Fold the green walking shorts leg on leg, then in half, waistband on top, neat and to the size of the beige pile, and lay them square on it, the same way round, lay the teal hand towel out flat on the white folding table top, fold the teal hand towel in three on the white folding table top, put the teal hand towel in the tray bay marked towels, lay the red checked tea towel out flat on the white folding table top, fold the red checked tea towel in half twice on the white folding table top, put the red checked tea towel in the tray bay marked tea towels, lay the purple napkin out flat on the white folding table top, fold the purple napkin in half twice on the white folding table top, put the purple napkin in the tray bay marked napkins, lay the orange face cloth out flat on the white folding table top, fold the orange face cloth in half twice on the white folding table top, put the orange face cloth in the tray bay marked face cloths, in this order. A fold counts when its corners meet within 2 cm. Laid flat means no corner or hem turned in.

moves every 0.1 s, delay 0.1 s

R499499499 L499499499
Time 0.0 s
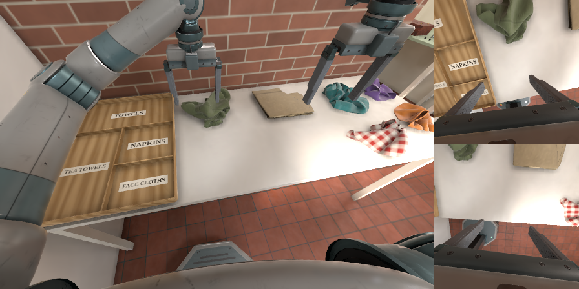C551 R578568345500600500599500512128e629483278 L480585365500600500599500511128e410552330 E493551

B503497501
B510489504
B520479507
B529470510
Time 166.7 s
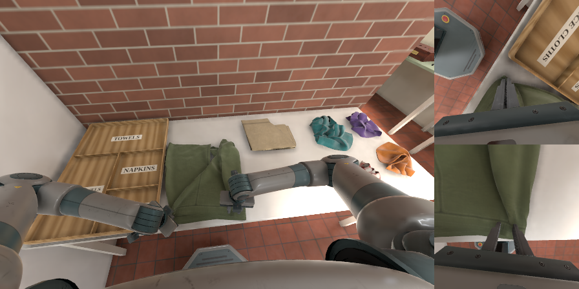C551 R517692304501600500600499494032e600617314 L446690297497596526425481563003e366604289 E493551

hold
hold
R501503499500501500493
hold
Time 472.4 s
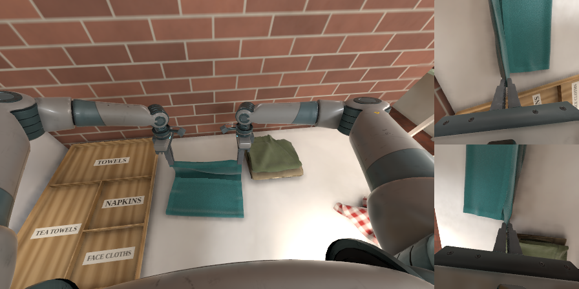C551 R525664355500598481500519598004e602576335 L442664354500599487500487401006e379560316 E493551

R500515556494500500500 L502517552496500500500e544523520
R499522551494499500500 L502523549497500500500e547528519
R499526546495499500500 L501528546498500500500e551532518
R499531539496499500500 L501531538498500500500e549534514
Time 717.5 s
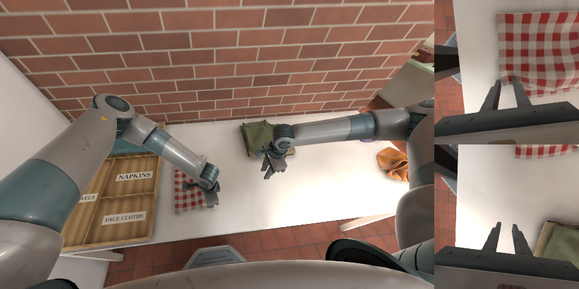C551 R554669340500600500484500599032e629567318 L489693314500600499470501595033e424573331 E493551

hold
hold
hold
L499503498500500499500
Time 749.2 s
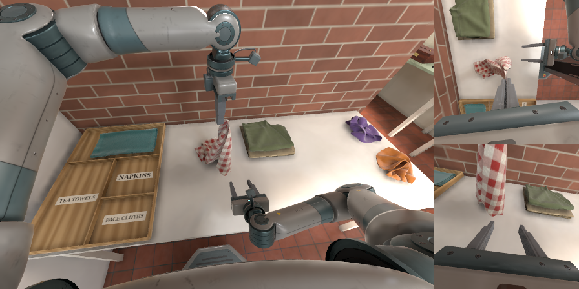C551 R523667327490558581599500512070e611629293 L500594350500600500525500403002e417528329 E493551

hold
hold
hold
L499499498
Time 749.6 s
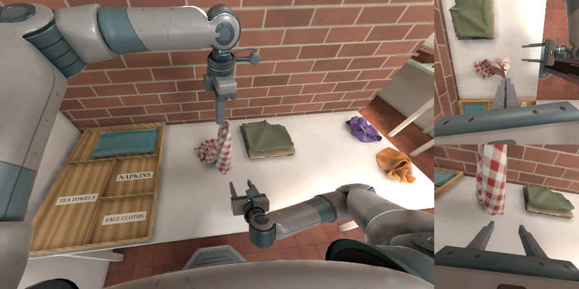C551 R523667327490558581599500512070e611629293 L500595350500600500525500403002e417528329 E493551

hold
hold
hold
hold
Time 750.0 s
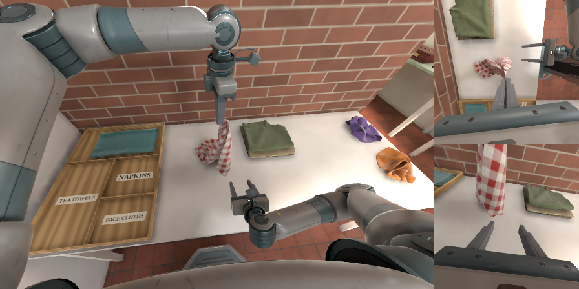C551 R523667327490558581599500512070e611629293 L500595350500600500525500403002e417528329 E493551

hold
hold
hold
hold
hold
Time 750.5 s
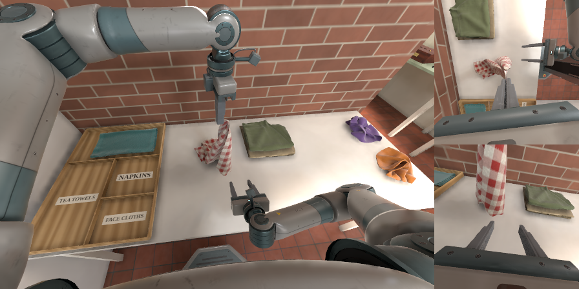C551 R523667327490558581599500512070e611629293 L500595350500600500525500403002e417528329 E493551

hold
hold
hold
hold
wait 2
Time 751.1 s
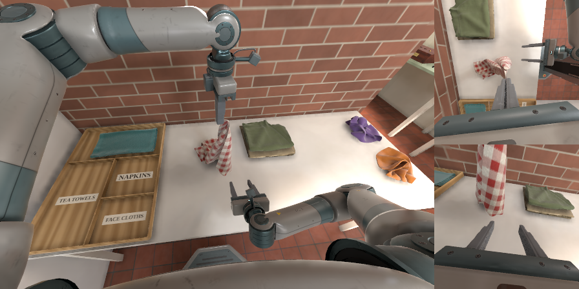C551 R523667327490558581599500512070e611629293 L500595350500600500525500403002e417528329 E493551

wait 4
R498499499500501500500 L499499499500496500500
L499499499500491500500
R497498499500502500500 L499498499500485500500
R497498498500503500500 L499497498500481500500
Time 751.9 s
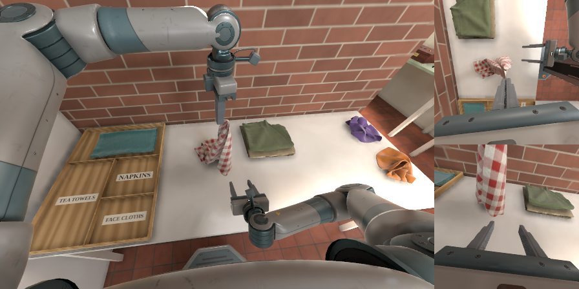C551 R523667327491558581599500511070e611629293 L500595350499600500528500404002e418528329 E493551

R496497498500503500500 L499497498500479500500
R496497499500503500500 L499497498500478500500
R496497499500503500500 L499497499500477500500e500494498
R496498499500503500500e491509495 L499497499500477499500e500493498
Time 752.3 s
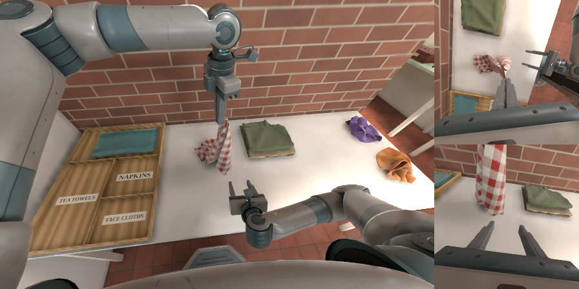C551 R522666327493558581600500508070e608631293 L500594350499600500548500412002e418527329 E493551

R495498498500503500500e490512491 L499497499500477500500
R495498498500504500500e490513488 L499498499500477500500
R495498498e490512488 L499497499500477500500
R495498499501503500500e490512488 L499497499500476500500
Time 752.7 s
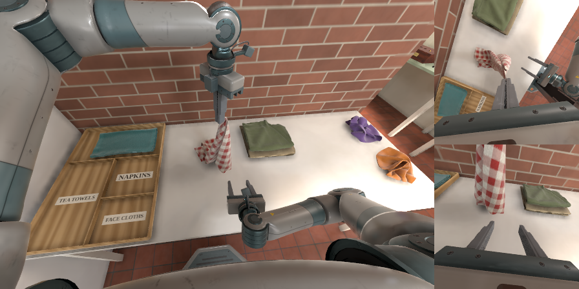C551 R521666327496558581600500505070e605634291 L500593350499600500568500427002e418524328 E493551

R495498499501503500500e491511489 L499497499500476500500
R496497500501503500500e490511489 L499498499500477500500
R496497499500503500500e490511488 L499498499501477500500
R496498499500503500500e490511488 L499497498501477500500
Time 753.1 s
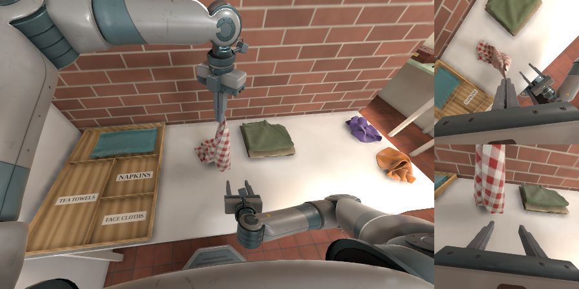C551 R520665327499558582600500501070e603638287 L500593350499600499584500446002e418522328 E493551

R496498499500504500500e489511487 L500497498500477500500
R496498499e489511488 L500497499500477499500
R496498499500503500500e489511488 L499497499500477499500
R495498499500503500500e489511488 L499497499500477500500
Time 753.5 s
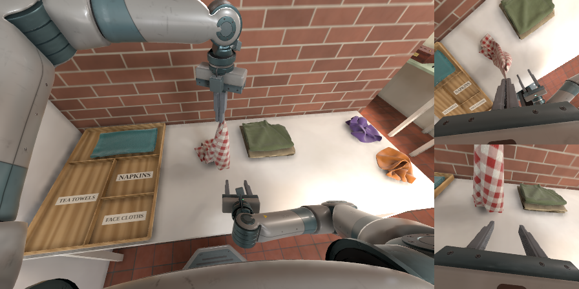C551 R518665327502558582600500497070e599642282 L500592350500600500596500472002e418520327 E493551

R495497500500503500500e487510488 L498497498500477500500
R495497500501503500500e487510487 L499497498500477500500
R495497500501503499500e486510487 L499498498500477500500
R494498499501503500500e486510487 L499498498500477500500
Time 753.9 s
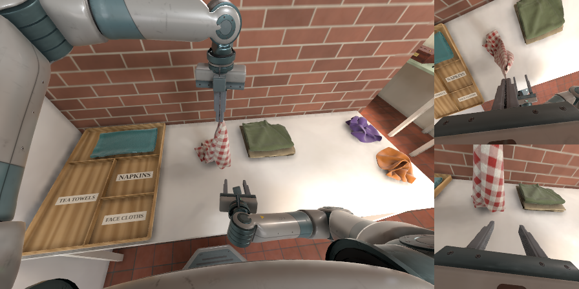C551 R517664328504558581600500494070e596645279 L500592350500600499600500493002e418518327 E493551

R495498499500503500500e488509487 L499498499500480500500
Re490508488 L499498499500484500500
hold
hold
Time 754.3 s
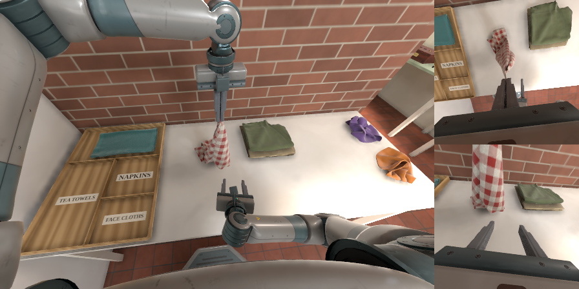C551 R516664328507558581600500491070e592648275 L500592350500600499599500515002e419516326 E493551

L500499498501498500500
hold
hold
L499499499
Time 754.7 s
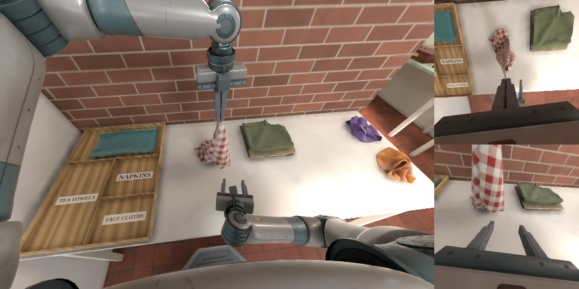C551 R516664328507558581600500491070e592648274 L500591350500600500598500520002e419516326 E493551

hold
hold
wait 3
R499498498500502500500e493503495 L502497500500504500500
R498497498500504500503e488507491 L506496502500509500500
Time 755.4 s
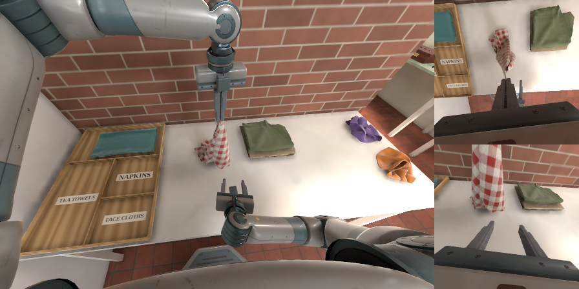C551 R516664328507558581600500491070e592648274 L500592350500600500598500520002e419516326 E493551

R496495498500506500500e481510487 L509494505500515501500
R496494498501507499493e477511486 L511493507500519501500
R495494498500508499500e474512486 L512492508501522502500
R495494499501508500500e472512487 L512492508501523502500
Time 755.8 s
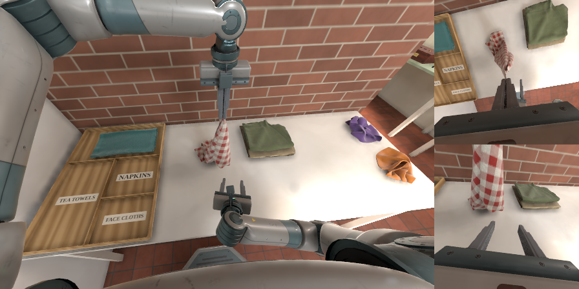C551 R515663327512558581599500485066e587651270 L502590352499600500600501504002e422517327 E493551

R494494499500509500500e471511487 L512492509501523502500
R494494500500509500497e470510487 L512493509501524501500
R494494500500509500500e470509488 L511493509501524501500
R495494500500509500500e471508487 L511494508501524501500
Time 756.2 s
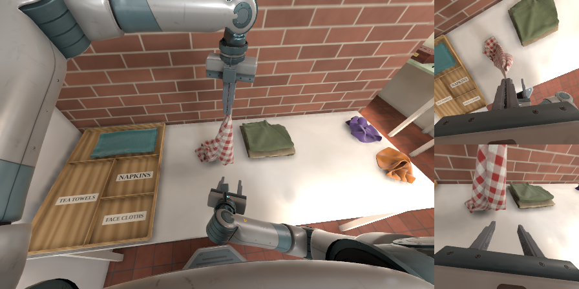C551 R513661328520558579597500476063e578655266 L506588355497600501598503479002e427517328 E493551

R495494500501508500500e472507488 L510494508501524501500
R496495501501509500497e472506488 L510494508501524501500
R496496501501509500500e472506487 L510494508501524502500
R496496501500509500500e471505487 L510494508501524502500
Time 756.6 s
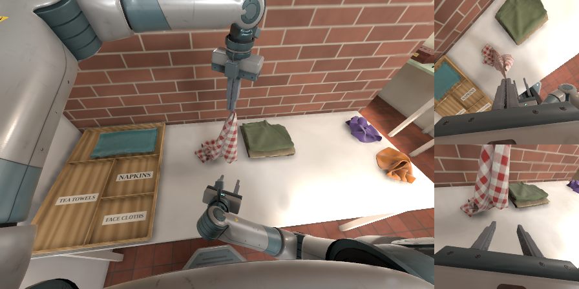C551 R512660328527558577594500467060e569657262 L510586358497600502589504454002e431518328 E493551

R496496501500508500500e471504487 L509495508501524502500
R496496502500508500497e471503488 L508495507501524501500
R496496503500509499500e471502490 L507495506501524501500
R496496505500509499500e470501492 L507494506501524500500
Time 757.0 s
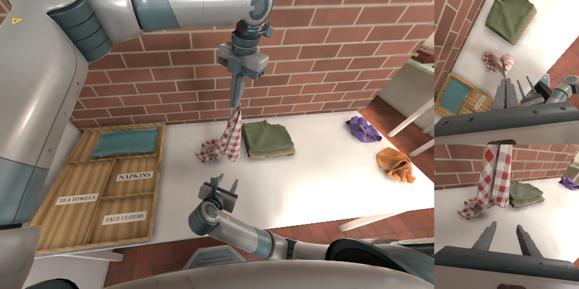C551 R511659329534558574591500458057e561659257 L513585361495600504574506433002e436519329 E493551

R496495507501509500500e471500495 L507495506501524500500
R495496508500509500496e471500497 L507495506501524500500
R495496510500509500500e470499499 L507496506502524501500
R495496511500509500500e469498500 L507496505502524501500
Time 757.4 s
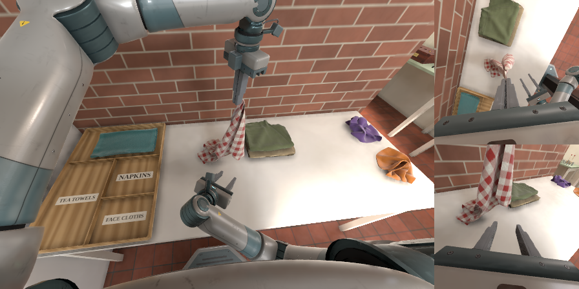C551 R510658331542558570586500449053e552659255 L515584363497600506554507416002e438520329 E493551

R494497513500509500500e469497500 L507497505502523501500
R493497513501508500497e469496500 L507496505501523500500
R495497511501507500500e472496499 L506497504501520500500
R497497509500506500500e477496498 L504497503501516500500
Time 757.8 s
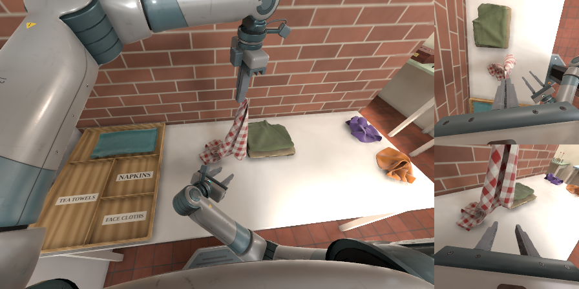C551 R508657336548558566581500441050e542658255 L517583365497600508531508405002e440521329 E493551

Re485497498 L502498501501510500500
R499498502
L501499499
L501499499500501500500
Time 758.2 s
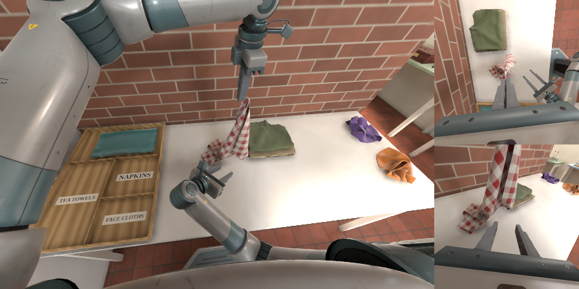C551 R507657338551558564578500438050e536657254 L518583366498600509520509403002e440521329 E493551

hold
L500499499
hold
hold
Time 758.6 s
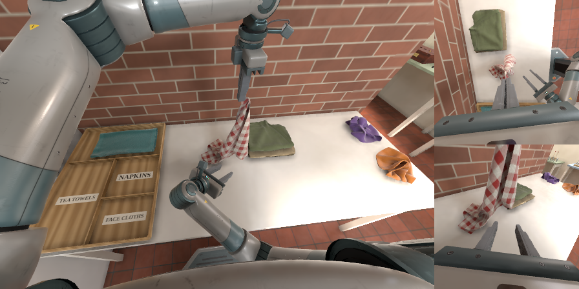C551 R507657338551558564578500438050e536657254 L518583366498600509520509402002e440521329 E493551

hold
hold
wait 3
R504500498499496499500e504502491
R508500497498491499503e509504480
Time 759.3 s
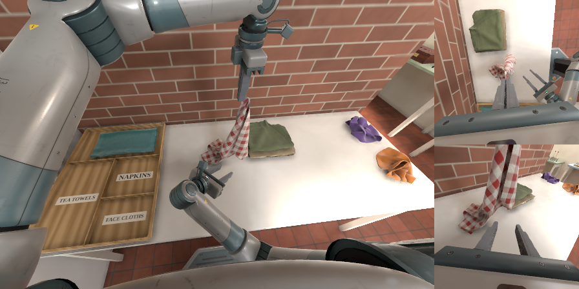C551 R507657338551558564578500438050e536657253 L518583366498600509520509402002e440521329 E493551

R514501495496485498500e518506470
R518500494495481498494e525506467
R521501494495478497500e531506466
R523501495495477497500e535505469
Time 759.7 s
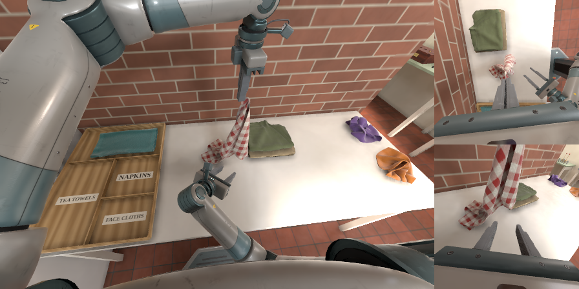C551 R511657337543560568586496448046e540659246 L518583366498600509520509402002e441521329 E493551

R523500497495476497500e542504479
R523499498494476497500
R523499500494476497500
R523499500494476496497
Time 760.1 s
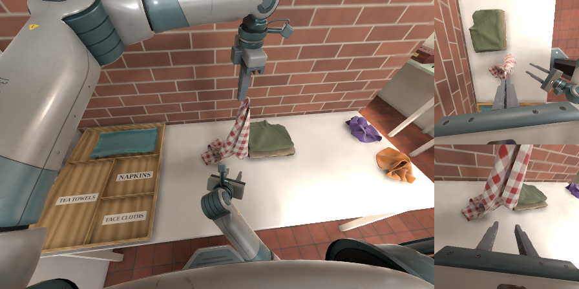C551 R518658336525564573596491475047e557660238 L518583366498600509520509402002e440521329 E493551

R524500501494477495507
R525501501493478494500
R526501501492479492500
R527500501491479490500e555488525
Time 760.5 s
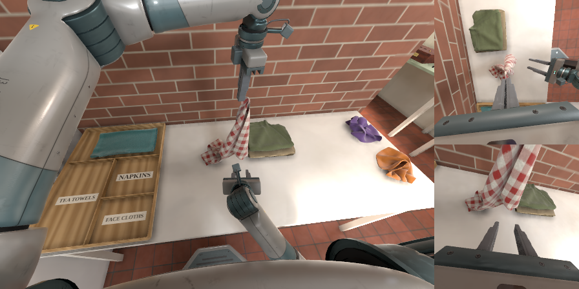C551 R525658336512567573599485498044e570659240 L518583366498600509520509402002e440521329 E493551

R528500501491480489500e556485526
R530501501491480489497e557482526
R531500502491480489500
R532500503491480489500
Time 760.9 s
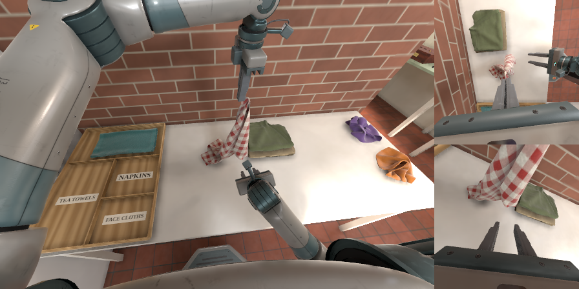C551 R535659337503574567594475524041e592653249 L518583366498600509520509402002e440521329 E493551

R531500503491479489500
R531501503491479489497
R530501503491480489507
R530501503491480489500
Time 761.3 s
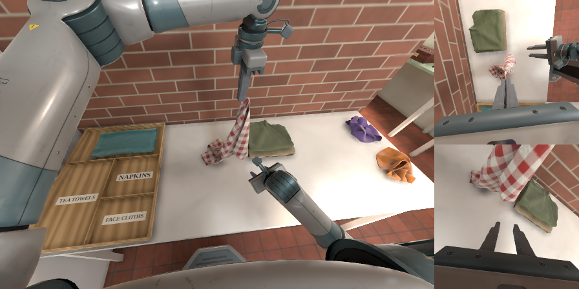C551 R545659338498580560582467547038e609645256 L518583366498600509520509402002e440521329 E493551

R531500504491480489500
R532501504491480489500
R532500504491479490500
R533500503491479491497
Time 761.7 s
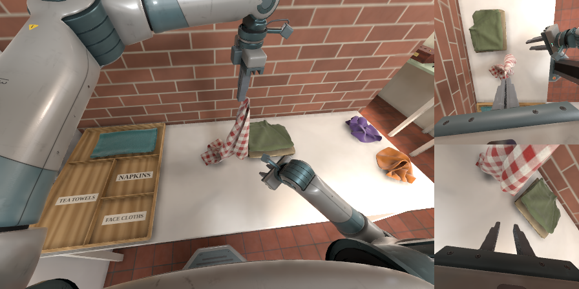C551 R553660340496585552568464564038e620637260 L518583366498600509520509402002e440521329 E493551

R533500502490479492507
R533500501489480492500
R533501501489480492500
R533501500489480492500
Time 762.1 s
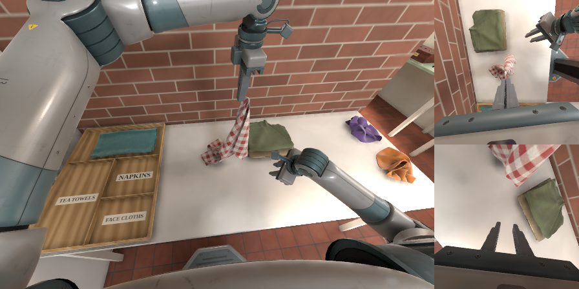C551 R565661341493591540545467583035e635621265 L518583366498600509520509402002e439521329 E493551

R533502501489479493500
R533502501489479493500
R534502502489479493503
R534501503489479493500
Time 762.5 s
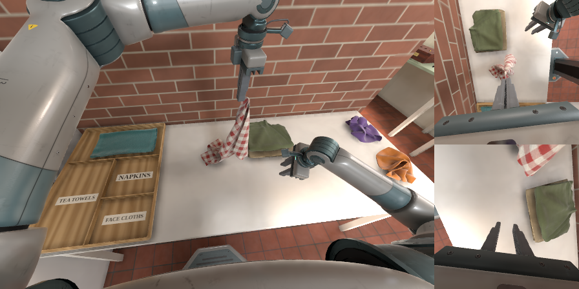C551 R574662341493596529525474593035e642612267 L518583366498600509520509402002e439521329 E493551

R534501503489480493496
R533500503489480493500
R529500503491483493500
R523500502493486495500
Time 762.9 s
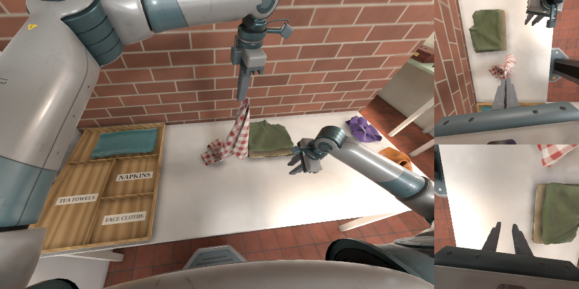C551 R586662343496599514499486599032e646601271 L518583366498600509520509402002e439521329 E493551

R515500501495491497500
hold
R503499499499498499500
hold
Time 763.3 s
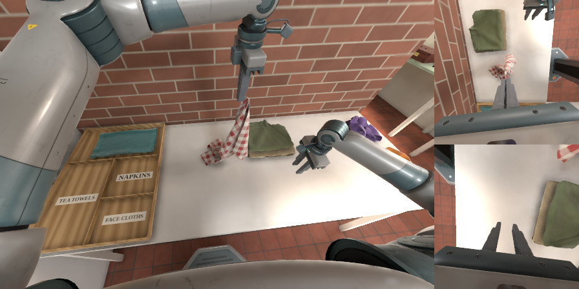C551 R591663344498600509489491599032e647600273 L518583366498600509520509402002e439521329 E493551

hold
hold
L500510491
L501523482499500500500
L502538471498501500500
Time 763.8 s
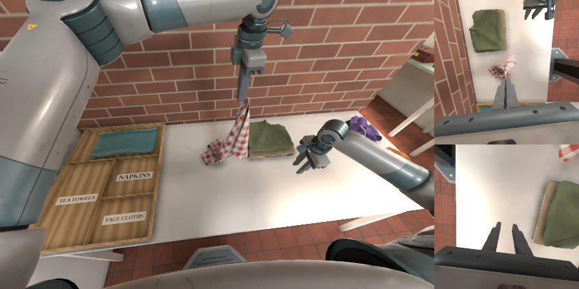C551 R591663344499600508488491599032e647600273 L518584365498600509520509402002e439522329 E493551

L503547463497500499500
L503554458496500499500
L504558455496500499500e497532507
L504559454496500499500e500533506
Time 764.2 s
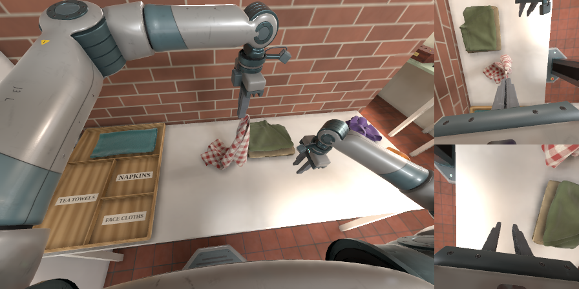C551 R591663344499600509488491599032e647600273 L519597356499600507520507402002e437529331 E493551

L505558455496501499500e502532505
L504558456496501499500
R499498499 L503556457496500499500
L501557457
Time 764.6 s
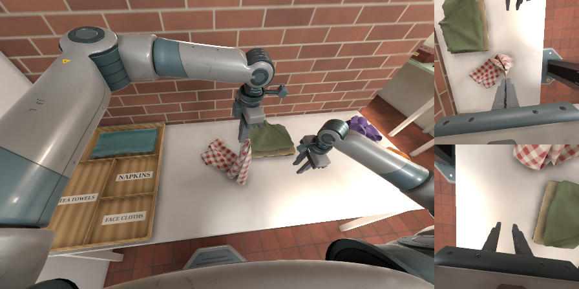C551 R591662344499600509488491599032e647599273 L521615343499600503520503402002e437538333 E493551

L501557455
L501558454
L502558453
L503560454e514540499
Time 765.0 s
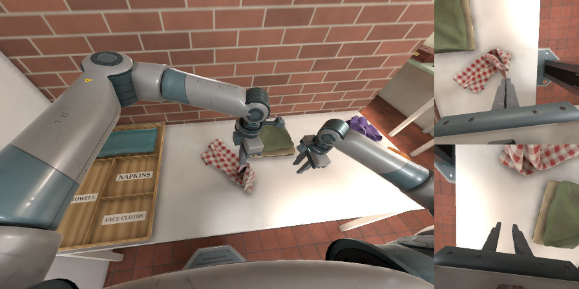C551 R591662344499600509488491599032e647599273 L521635328499600500520501402002e439552334 E493551

L503562456e516542497
L501562461e515542496
L499561465
L498559469
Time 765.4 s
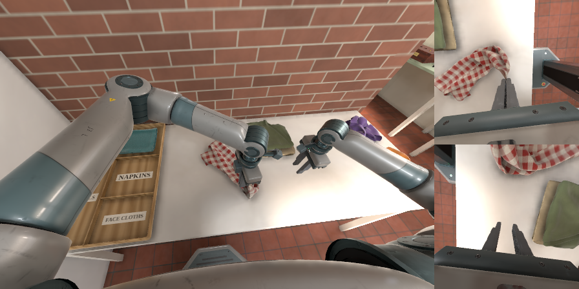C551 R591663344499600509488491599032e647600273 L522655315499600500520500402002e444566333 E493551

L499558472
L501559477
L502558481500500500519
L502546485
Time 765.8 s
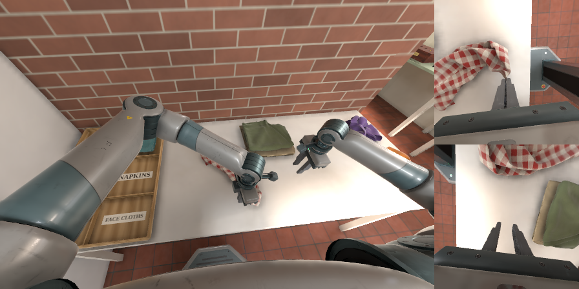C551 R591662344499600509488491599032e647599273 L522671308500600500520500402002e446576331 E493551

L501528489500501500515
L498507494500505499500
L493489501500510499500e496486504
L487471510500515499500e488469509
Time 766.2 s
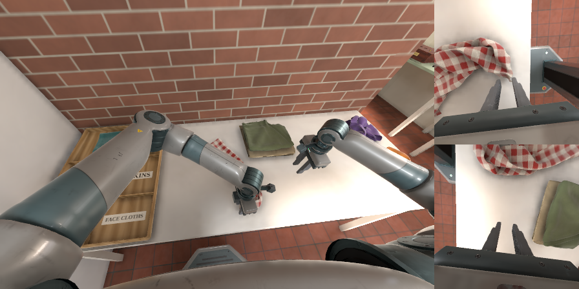C551 R591662344499600509488491599032e647599273 L523683304499600500519500402032e448584329 E493551

L482457518500518500500
L480453522500517500500
L481456521500514500500
L486469515500509500500
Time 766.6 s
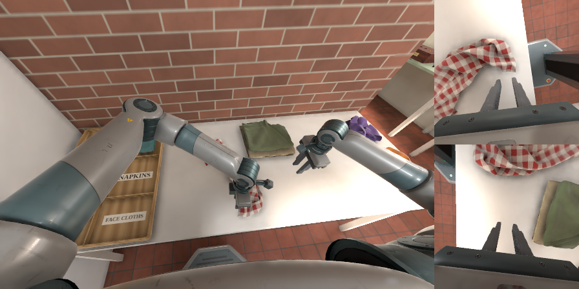C551 R591663344499600509488491599032e647600273 L518673309500600500502500400032e443574332 E493551

L492482508
hold
hold
hold
